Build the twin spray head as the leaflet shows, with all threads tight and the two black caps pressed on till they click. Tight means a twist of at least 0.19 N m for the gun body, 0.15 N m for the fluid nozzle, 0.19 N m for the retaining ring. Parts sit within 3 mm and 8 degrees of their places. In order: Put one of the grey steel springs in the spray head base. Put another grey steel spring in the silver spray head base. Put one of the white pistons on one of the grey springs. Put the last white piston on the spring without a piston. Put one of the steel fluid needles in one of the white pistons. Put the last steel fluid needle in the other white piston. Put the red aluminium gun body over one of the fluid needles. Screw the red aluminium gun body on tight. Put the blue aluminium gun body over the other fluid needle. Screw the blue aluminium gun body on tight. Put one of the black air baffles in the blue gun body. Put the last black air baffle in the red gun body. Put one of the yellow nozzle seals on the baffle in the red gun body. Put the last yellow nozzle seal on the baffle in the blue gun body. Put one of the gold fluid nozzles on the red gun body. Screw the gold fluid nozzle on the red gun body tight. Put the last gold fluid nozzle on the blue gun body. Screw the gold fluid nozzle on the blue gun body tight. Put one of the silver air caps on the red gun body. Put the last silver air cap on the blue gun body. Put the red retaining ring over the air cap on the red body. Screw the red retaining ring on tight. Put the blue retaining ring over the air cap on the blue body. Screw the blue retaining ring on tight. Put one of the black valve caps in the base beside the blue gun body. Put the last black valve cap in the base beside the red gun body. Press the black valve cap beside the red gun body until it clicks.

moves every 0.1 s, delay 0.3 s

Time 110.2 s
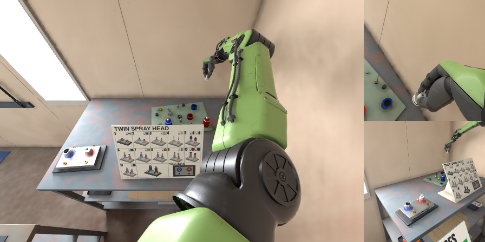C550 R539619437500600499457501590005t515536624i523557626m506555625r490542556e549546348 E448550

B497500500
B487500500
B475500500
B471500501
B480500500
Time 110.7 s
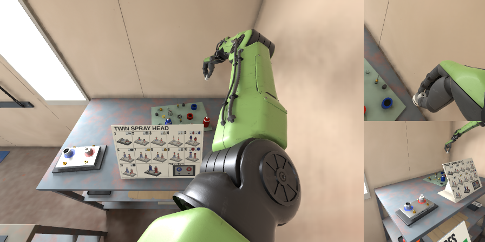C550 R539619437500600499457501590005t514536624i523557626m507556625r490543556e549546347 E448550

B492500505
B500500517
Rt501507498m499495498 B502500535
R494500502 B501500551
R498497498 B500500562
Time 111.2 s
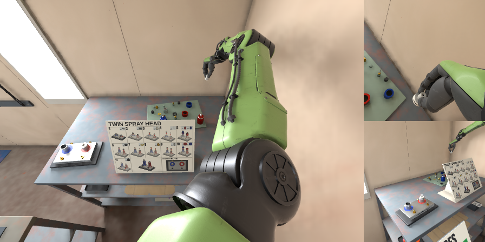C550 R538618437499600500457500590005t514536624i523557626m507556625r490543556e547546349 E448550

B499500569
R499499499i500495498m500497499 B500500571
R498501501 B500500569
B500500562
B500500550
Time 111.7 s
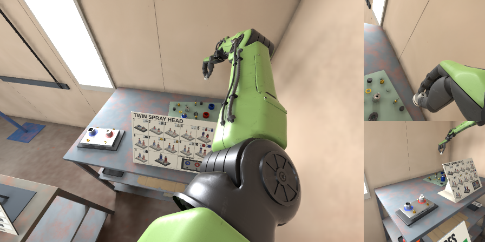C550 R538618437500600500457500590005t515536624i523557626m506555625r490543556e551546347 E448550

R503498498 B500500535
B500500518
R503500499 B502500510
R503501500 B508500515
B514500530
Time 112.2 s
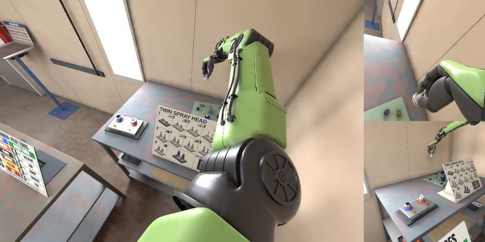C550 R538619437500600499457501590005t514536624i524557625m506555626r490543556e548546348 E448550

R495500501 B521501545
B526501558
R493499501 B531502567
B533502573
B535502577
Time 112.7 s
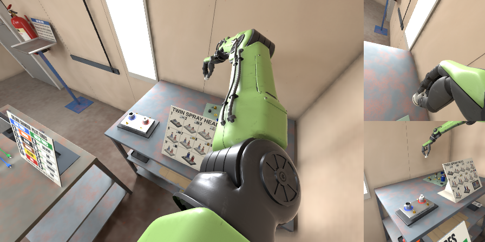C550 R538619437499600499457500590004t514536624i524557625m506555626r490543556e551546346 E448550

R499500499 B534502576
Rt502507498m500496498 B534502574
B531502568
B527502558
R502498498 B521501546
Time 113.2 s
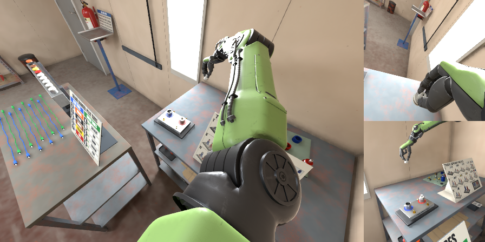C550 R538619437500600499457501590004t514536624i524556625m506555626r490543556e553546345 E448550

R504498498 B514501531
B507501516
R506499498
hold
hold
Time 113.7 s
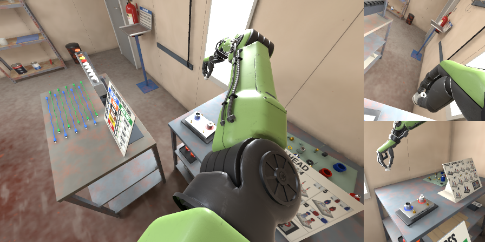C550 R539619437500600499457501590004t515536624i524557625m506555625r490543556e550546347 E448550

hold
hold
R499504497500499500500 B500500500
R500510494500498500500
R500517490500497500500
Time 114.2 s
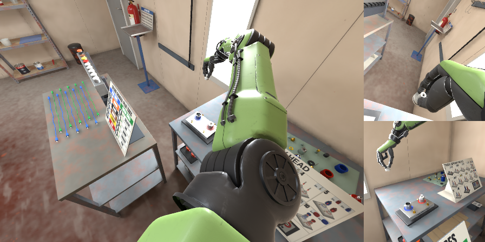C550 R539619437500600499457500590004t515536624i524557625m506555625r490543556e548546348 E448550

R499522486499496500500
R497526482499495500500
R494529479499495500500
R492529477499494501500
R491527476500494501500
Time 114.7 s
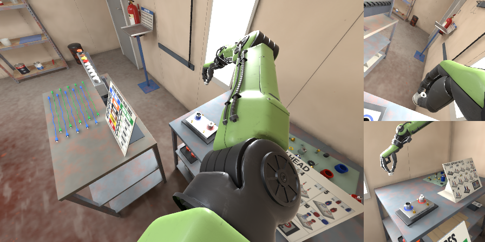C550 R539625433500600499453501588004t515536624i524557625m506555625r490543556e551547347 E448550

R489525475500494501500
R486523474500494501500
R487521475499494501500
R489517479500495501500
R492512484500496501500
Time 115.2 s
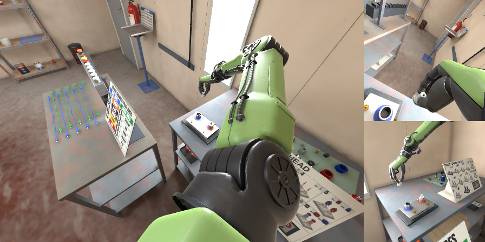C550 R534641420499600498444501583004t515536624i524557625m506555625r490543556e558549344 E448550

R494508488
R497504493
hold
hold
R499500500
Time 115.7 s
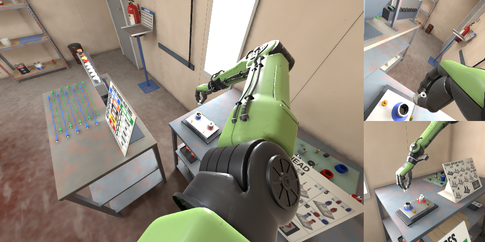C550 R529648411498600498438501578004t515536624i524557625m506555625r490543556e562551343 E448550

hold
R500500500500499500500
R500505500e501506500
R500513500e500514500
R500521500e500520500
R500526501e500523500
R499528501e500524500
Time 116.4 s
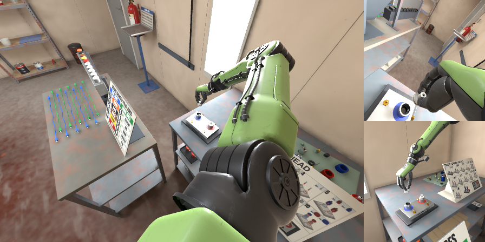C550 R529648411498600498438501578004t515536624i524557625m506555625r490543556e562550343 E448550

R499525501e500523500
R499518501e500521500
R500509501e500512500
hold
hold
